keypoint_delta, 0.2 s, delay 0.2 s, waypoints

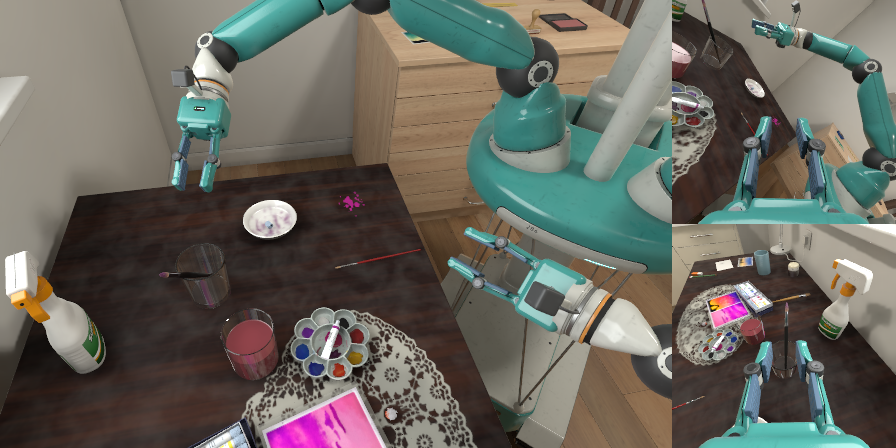R -218 427 507, -7 47 -88, -100 0 8, 30. L 180 421 359, -68 14 72, 45 -70 56, 32. Camera 640, 1 72 70, 100 -1 0

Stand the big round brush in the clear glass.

R501489509501502500501502500 L500500500499501499499501499
